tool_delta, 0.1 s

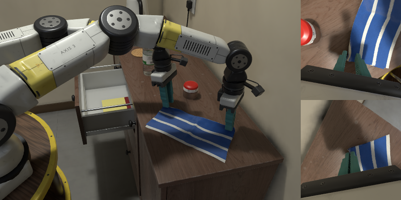R 274 618 681, 8 99 -6, -52 -1 -85, 2. L 69 623 826, 15 98 -10, -53 0 -85, 25. Camera 884, 0 60 80, 100 0 0

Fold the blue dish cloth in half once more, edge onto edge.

R500500500500500500498 L500498515500500499500
